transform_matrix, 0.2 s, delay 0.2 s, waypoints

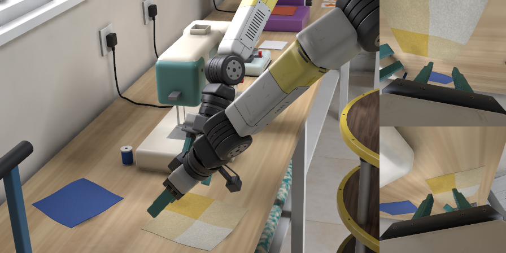R 586 335 860, 14 60 -79, -97 24 0, 55. L 616 459 859, 62 -15 -77, 23 97 0, 55. Camera 146 1533 1586, 31 -85 -42, -95 -32 -6
right matrix: -0.188 -0.972 0.144 0.586 -0.766 0.237 0.597 0.335 -0.614 0.002 -0.789 0.860; gripper: 0.055
left matrix: -0.745 0.234 0.624 0.616 0.180 0.972 -0.150 0.459 -0.642 0.001 -0.767 0.859; gripper: 0.055

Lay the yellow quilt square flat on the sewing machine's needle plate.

right matrix: -0.199 -0.969 0.149 0.586 -0.762 0.249 0.598 0.339 -0.616 0.006 -0.788 0.850
left matrix: -0.746 0.234 0.624 0.620 0.180 0.972 -0.150 0.457 -0.642 0.001 -0.767 0.849
